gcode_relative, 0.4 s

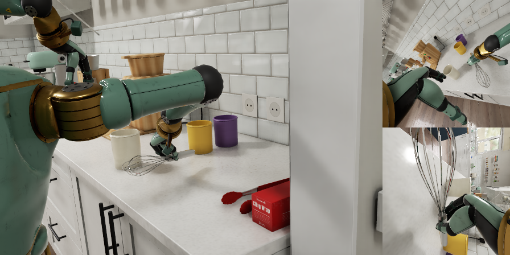R 520 -195 61, 53 -25 -81, 42 91 0, 14, tips 13 25 104, 18 51 105, 4 51 104. L 325 -52 290, 0 0 -100, -100 0 0, 81, tips 13 10 103, 18 -89 104, 3 -89 105. Camera -469 -483 385, 95 21 -23, 20 -98 -7

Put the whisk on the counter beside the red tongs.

T1 G91 G1 X-10.4 Y-89.6 Z-2.7 A0.0 B-0.3 C-7.9 S0.0
T2 G91 G1 X-0.4 Y-1.0 Z0.1
